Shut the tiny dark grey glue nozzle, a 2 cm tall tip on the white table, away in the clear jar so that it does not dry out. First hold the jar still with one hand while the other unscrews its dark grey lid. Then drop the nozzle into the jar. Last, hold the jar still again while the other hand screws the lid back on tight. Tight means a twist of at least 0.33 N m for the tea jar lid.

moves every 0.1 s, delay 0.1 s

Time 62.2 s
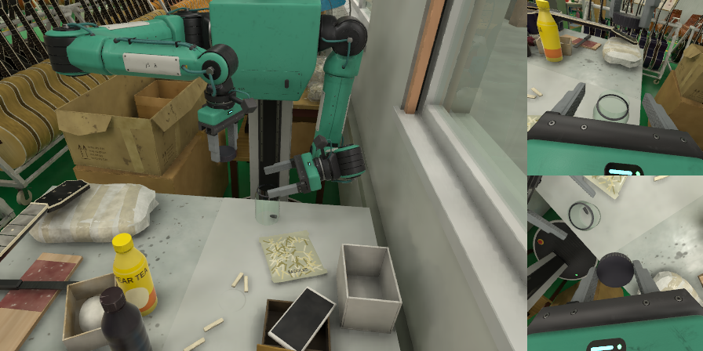C534 R481611432500600500446500416057e392556460 L506633432403524493493500600094e560663519

R503500502 L492533500500500500494
R508502502 L492535500
R516507502 L494530501500500500496e495500510
R526511502 L496522501
R533514503e528505485 L498513501500500500460
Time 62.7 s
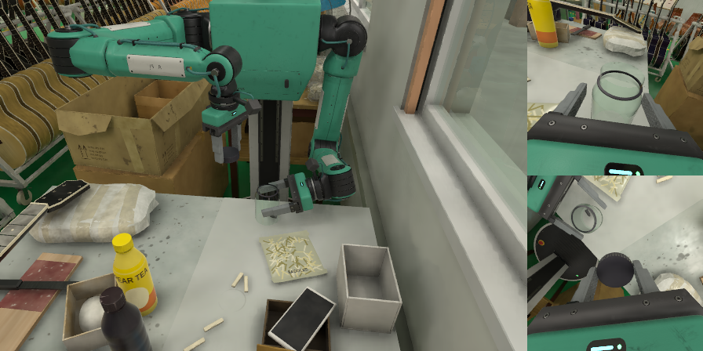C534 R484613432500600500446500416057e395557458 L502649432403524493493500600090e559663525

R537515503 L500505500500500500460
R537515502 L500500500500499500460
R535516503 L500499500500499500490
R529513503 L500499501500500500490
R520508502 L500499501500500500490
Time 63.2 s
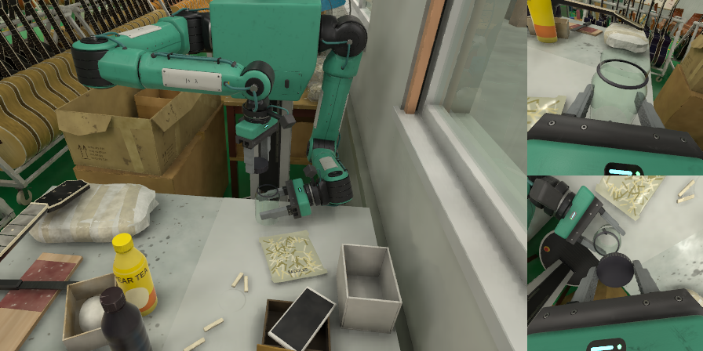C534 R503621433500600500446500416057e412561450 L501653432403524493492500600066e558663526

R511503501
hold
hold
hold
hold
hold
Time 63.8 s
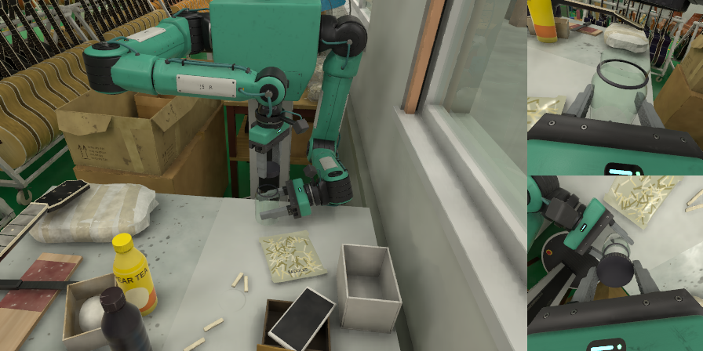C534 R509624433500600500446500416057e417563448 L501653432403524493492500600066e558663526

hold
hold
R499499501
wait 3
R500504501
R499509501
R499515501
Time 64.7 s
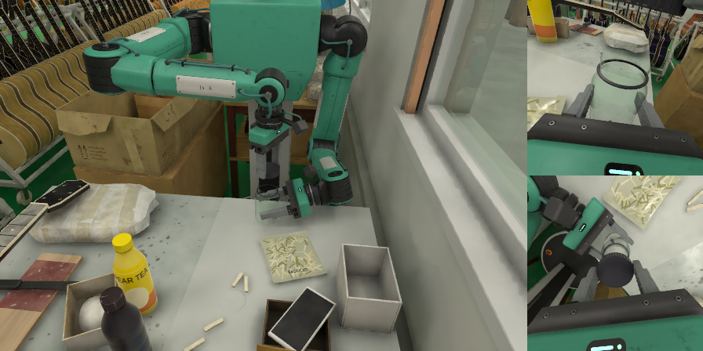C534 R508625433500600500446500416057e417563448 L501653432403524493492500600066e558663526

R499520501e500507500
R499519501e501508500
R499513500
R499510501
R500507501
